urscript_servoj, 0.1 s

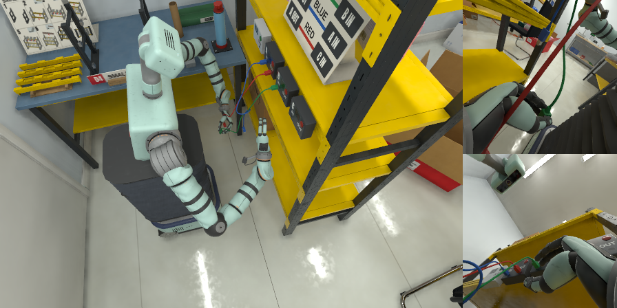R joints 27 45 -28 106 -3 60 34, 459 -108 964, 25 96 13, 1 -14 99, 33, tips 13 17 105, 17 62 105, 3 62 106. L joints 64 57 -111 89 0 42 107, 322 136 628, -70 -61 -37, -71 64 28, 9, tips 13 -28 104, 19 -49 106, 4 -50 105. Torso joints 160. Base. Camera 229 -717 1829, 8 50 -86, 97 -23 -5
servoj([0.4659, 0.7777, -0.4882, 1.8464, -0.0447, 1.0500, 0.5893]) # right
rq_move(152) # right
set_thumb([0.013, 0.017, 0.105]) # right
set_index([0.017, 0.062, 0.105]) # right
set_middle([0.003, 0.062, 0.106]) # right
servoj([1.1179, 0.9935, -1.9325, 1.5590, -0.0036, 0.7286, 1.8610]) # left
rq_move(228) # left
set_thumb([0.013, -0.028, 0.104]) # left
set_index([0.019, -0.049, 0.106]) # left
set_middle([0.004, -0.050, 0.105]) # left
set_torso([0.160])
set_base([0.000, 0.000, 0.0000])

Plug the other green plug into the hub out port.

rq_move(151) # right
servoj([1.1271, 1.0075, -1.9404, 1.5797, -0.0104, 0.7365, 1.8634]) # left
rq_move(255) # left
set_thumb([0.014, -0.047, 0.097]) # left
set_index([0.017, -0.036, 0.101]) # left
set_middle([0.004, -0.044, 0.102]) # left
set_base([0.000, 0.000, 0.0001])
